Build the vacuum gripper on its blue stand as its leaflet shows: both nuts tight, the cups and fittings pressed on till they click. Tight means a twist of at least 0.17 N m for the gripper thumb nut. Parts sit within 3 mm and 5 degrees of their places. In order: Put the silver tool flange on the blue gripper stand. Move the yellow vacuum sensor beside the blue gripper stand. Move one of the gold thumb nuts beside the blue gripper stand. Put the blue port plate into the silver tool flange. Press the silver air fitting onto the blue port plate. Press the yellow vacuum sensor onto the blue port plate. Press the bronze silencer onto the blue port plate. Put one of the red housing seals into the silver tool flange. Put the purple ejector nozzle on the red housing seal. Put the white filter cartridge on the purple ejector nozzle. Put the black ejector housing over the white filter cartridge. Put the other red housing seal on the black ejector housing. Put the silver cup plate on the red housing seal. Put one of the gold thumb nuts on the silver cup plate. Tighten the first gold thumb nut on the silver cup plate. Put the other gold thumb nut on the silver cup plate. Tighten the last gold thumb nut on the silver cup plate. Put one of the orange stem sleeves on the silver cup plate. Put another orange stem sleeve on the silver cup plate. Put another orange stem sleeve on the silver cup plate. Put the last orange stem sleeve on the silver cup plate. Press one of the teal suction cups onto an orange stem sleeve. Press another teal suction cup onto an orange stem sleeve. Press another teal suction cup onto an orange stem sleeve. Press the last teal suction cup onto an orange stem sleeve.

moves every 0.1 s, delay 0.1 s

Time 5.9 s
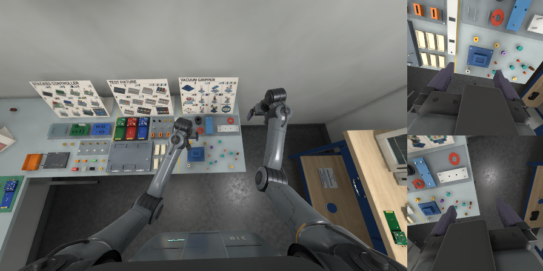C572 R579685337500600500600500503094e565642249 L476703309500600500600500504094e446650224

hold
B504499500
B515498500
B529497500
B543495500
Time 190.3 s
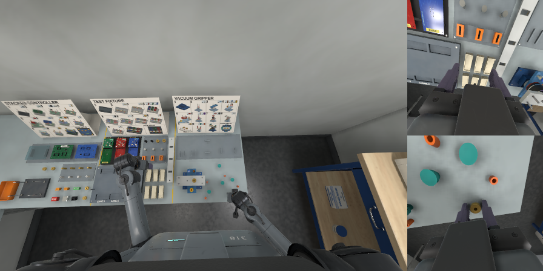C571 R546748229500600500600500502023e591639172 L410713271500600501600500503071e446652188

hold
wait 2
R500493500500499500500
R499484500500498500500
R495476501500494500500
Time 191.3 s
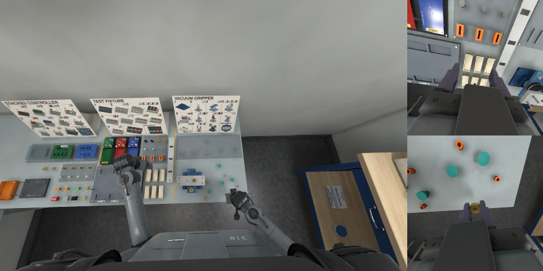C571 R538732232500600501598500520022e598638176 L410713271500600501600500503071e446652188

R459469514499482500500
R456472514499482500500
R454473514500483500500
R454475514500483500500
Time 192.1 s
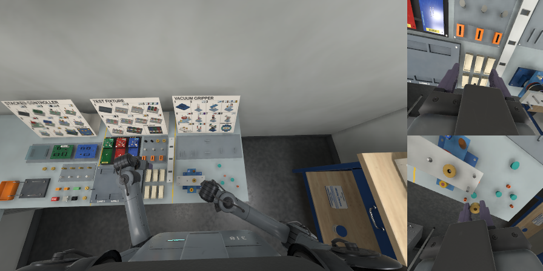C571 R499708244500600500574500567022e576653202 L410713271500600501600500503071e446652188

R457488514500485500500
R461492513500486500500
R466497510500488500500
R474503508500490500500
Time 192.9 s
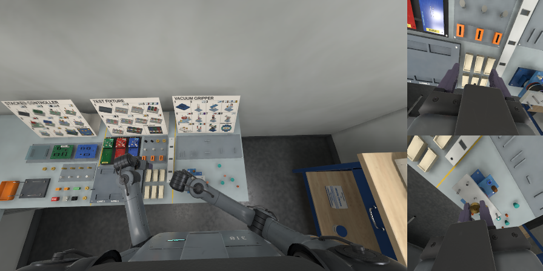C571 R473707253500600500548500588022e555654212 L410713271500600501600500503071e446652188

R500505500500484500500
R500503500500470500500
R500501500500456500500
R500501500500450500500
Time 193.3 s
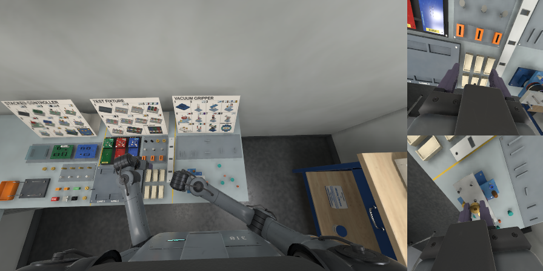C571 R473709252500600500514500599022e554654211 L410713271500600501600500503071e446652188

R500501499500449500500
R500500500500449500500
R500500500500449500500
R500500500500449500500
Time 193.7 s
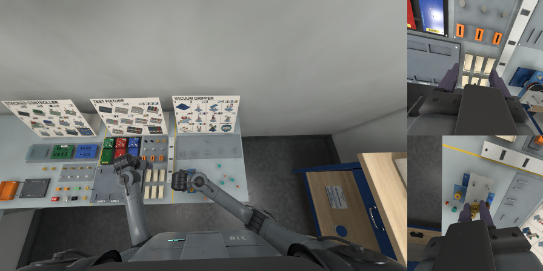C571 R473709251500600500439500579022e551654211 L410713271500600501600500503071e446652188

R500500500500450500500
R500500500500450500500
R500499500500449500500
R500499501500449500500
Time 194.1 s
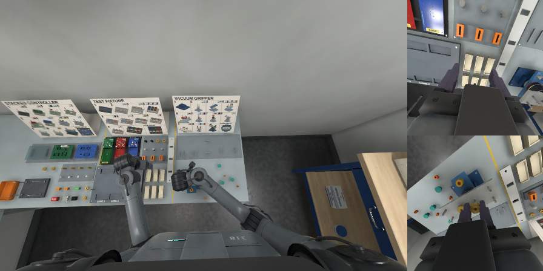C571 R473709250500600500401500514022e546653211 L410713271500600501600500503071e446652188

R500500500500449500500e490498500
R500500500500449499500e496499500
R500500500500449499500e498500499
R500500499500449500500e500500499
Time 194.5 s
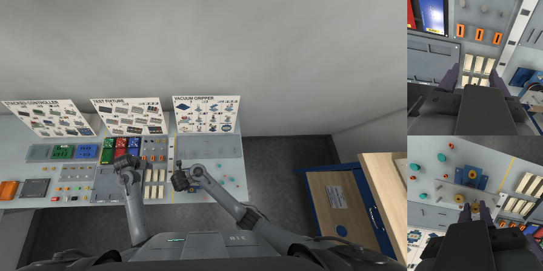C571 R474709250500600500420500439022e544653212 L410713271500600501600500503071e446652188

R500500500500451500500e501500500
R500502500500463500500
R500504500500478500500
R500506500500490500500
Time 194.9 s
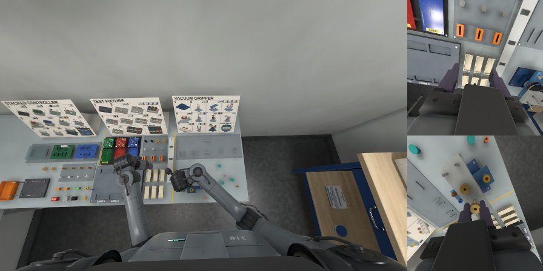C571 R474710251500600500472500404022e544653213 L410713271500600501600500503071e446652188

R500507500
R501506500
R500504500
hold
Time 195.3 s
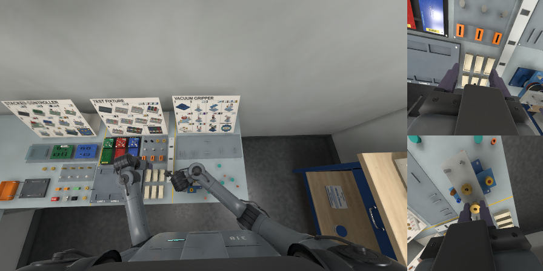C571 R475712251500600500477501403022e545653216 L410713271500600501600500503071e446652188

hold
R500500500500499500500
hold
R500500500
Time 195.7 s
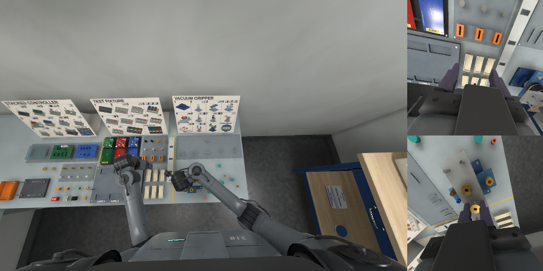C571 R475713251500600500478501403022e545653216 L410713271500600501600500503071e446652188

R500502500
R500504500
R500504500
R500503500
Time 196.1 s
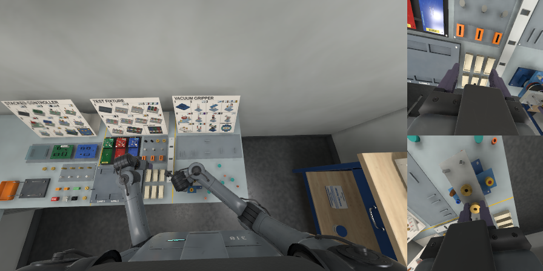C571 R475714251500600501478501403022e546653218 L410713271500600501600500503071e446652188

R500503500
R500504500
hold
hold
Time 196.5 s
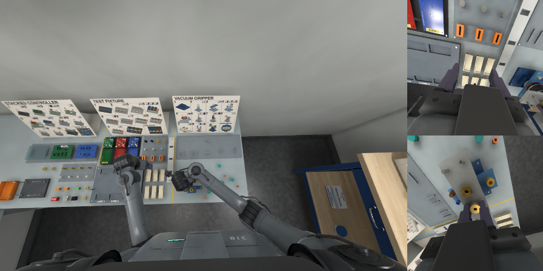C571 R475715251500600501478501403022e547653220 L410713272500600501600500503071e446652188

R500501499500507500500
R500500500499517501500
R500500500499531501500
R500500499500544500500
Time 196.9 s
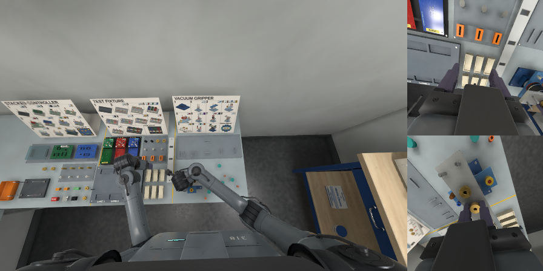C571 R475715251500600500460500408022e548653218 L410713271500600501600500503071e446652188

R500500499500550500500
R500500500500550501500
R500501499500550500500
R500501499500550500500
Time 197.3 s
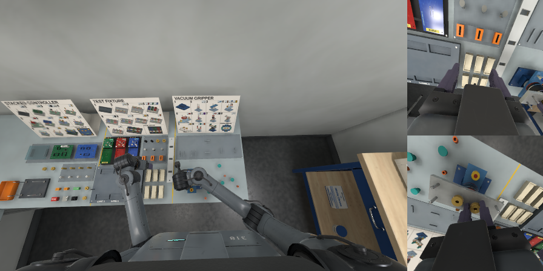C571 R474715250500600500408500460022e552654215 L410713271500600501600500503071e446652188

R500501499500550501500
R500501500500550501500
R500501500500550500500
R500501500500550500500
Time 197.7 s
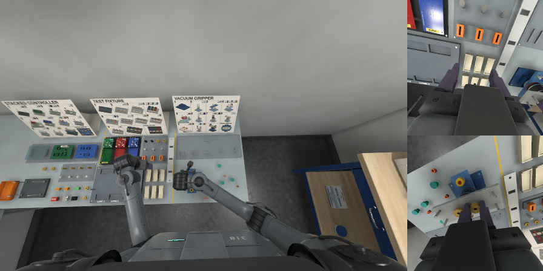C571 R473715251500600500407500536022e554654213 L410713271500600501600500503071e446652188

R500501500500550501500
R500501500500550501500
R500501500500550500500
R500501500500550500500
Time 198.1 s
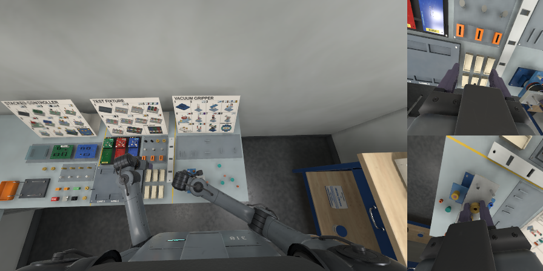C571 R473715252500600500458500591022e556654213 L410713271500600501600500503071e446652188

R500501500500550500500
R500501500500549500500
R500501500500549500500
R500501500500550500500
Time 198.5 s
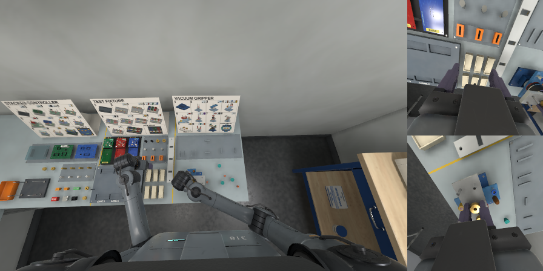C571 R473715252500600500533500594022e555654213 L410713271500600501600500503071e446652188

R500500500500550500500
R500500500500550500500e490499503
R500500500500550500500
R499500500500549500500
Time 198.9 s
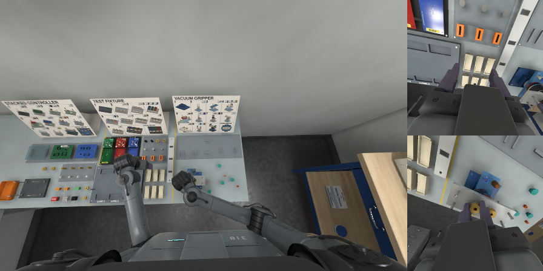C571 R474715253499600500590500544022e552654215 L410713271500600501600500503071e446652188

R499500500500550500500
R499500499500550500500
R500500500500549500500
R500500500500549500500
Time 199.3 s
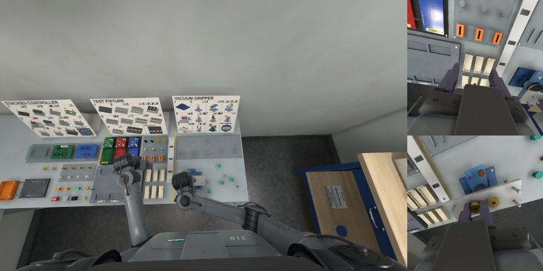C571 R475715252500600501595500469022e547653215 L410713271500600501600500503071e446652188

R500501500500550500500e493499499
R499501500500550500500e500500499
R500501500500550500500e500500498
R500501499500550500500e500500498
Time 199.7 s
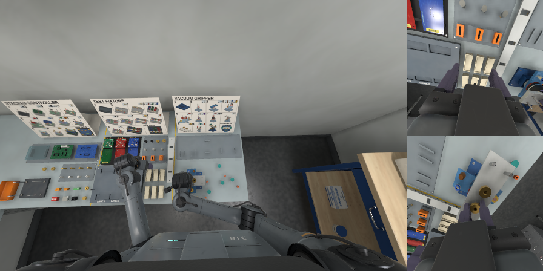C571 R475715252500600500546500411022e545653215 L410713271500600501600500503071e446652188

R499501499500550500500e500500498
R499501499500550501500e500501498
R500500500500550501500e500501498
R500500500500547500500e500500499
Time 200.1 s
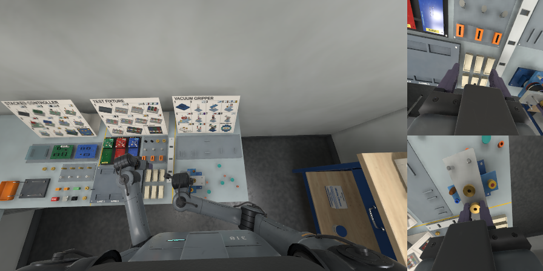C571 R475716251500600500471500404022e545653215 L410713272500600501600500503071e446652188

R500500500500536500500
R500500500500522500500e500500499
R500500500500510500500
hold
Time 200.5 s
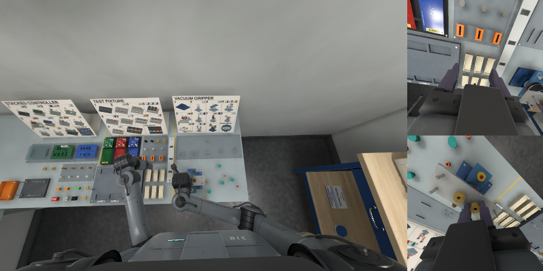C571 R474716251500600500431500428022e545653215 L410713271500600501600500503071e446652188

R500500500500500500500
hold
R500500500500500500514
R500500500500500500508
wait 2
